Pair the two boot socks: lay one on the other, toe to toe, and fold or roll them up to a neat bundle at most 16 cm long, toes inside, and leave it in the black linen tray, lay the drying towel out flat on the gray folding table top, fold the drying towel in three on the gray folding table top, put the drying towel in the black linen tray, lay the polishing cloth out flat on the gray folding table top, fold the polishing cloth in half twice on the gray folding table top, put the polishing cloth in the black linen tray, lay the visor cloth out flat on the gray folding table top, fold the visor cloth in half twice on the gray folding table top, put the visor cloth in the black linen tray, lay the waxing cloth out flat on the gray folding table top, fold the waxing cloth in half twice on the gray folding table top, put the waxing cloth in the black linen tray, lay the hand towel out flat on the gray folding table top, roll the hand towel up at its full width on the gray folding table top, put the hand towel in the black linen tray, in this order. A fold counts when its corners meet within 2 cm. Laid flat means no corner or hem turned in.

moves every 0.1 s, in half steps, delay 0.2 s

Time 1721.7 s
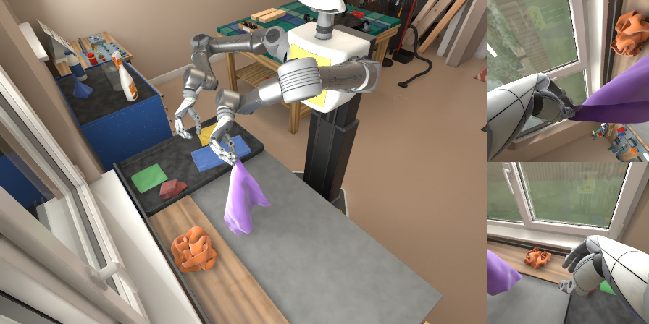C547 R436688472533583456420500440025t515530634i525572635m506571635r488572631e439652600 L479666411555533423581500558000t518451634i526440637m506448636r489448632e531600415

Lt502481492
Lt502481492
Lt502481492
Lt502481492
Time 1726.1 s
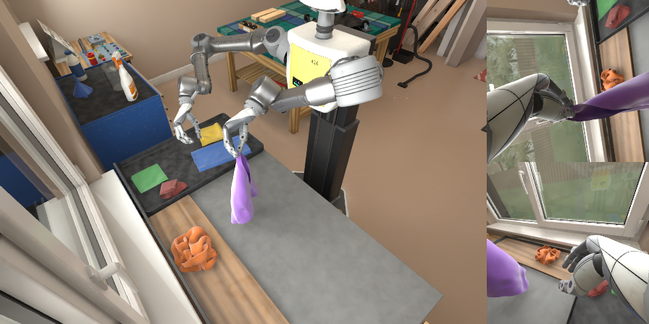C547 R436695472544579457430501429025t515530634i525572635m506571635r488572631e439652602 L483664417499560420600497496000t518451635i526442637m506448636r489448632e562593396

R502508501497494498500 L509496504515526503500t502480491
R501506498497494498500 L511496505515528503500t502479491
R501506498498494499500 L509498504513528499500t502479491
R503506500500494497500 L508498503511526495500t502479491
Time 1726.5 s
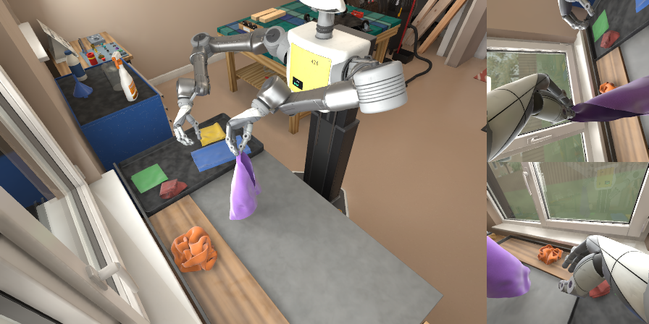C547 R436696472547577457433500426025t515530634i525572635m506571635r488572631e439652602 L484663419483567427597499477000t518452634i525442636m506448636r489448632e575595391

R502506501498494496500 L507496505509526491500t502479491
R500506500497494498500 L507496507507528490500t502479491e537490499
R500506500497494498500 L507496507507528490500t502479491
R500506500498494496500 L507496505507528490500t502479491
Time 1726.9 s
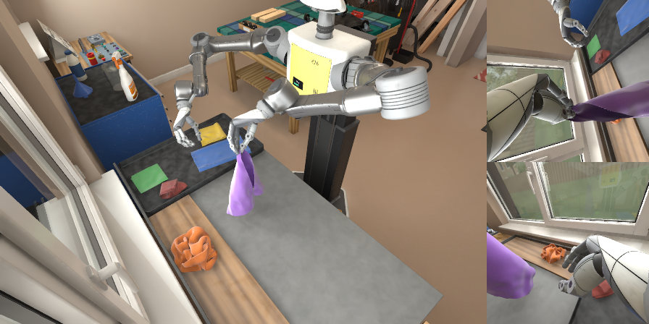C547 R436698472551575458436501423025t515530634i525572635m506571635r488572631e439651601 L485663420472572437591499458000t518452634i525442636m506448636r489448632e586596388

R503506500498494496500 L507496505507528490500t502479491
R504506498498494496500 L507496505507526490500t502479491
R502506497498494496500 L505496506507526490500t502479491
R501506498498494496500 L505496506507528490500t502479491
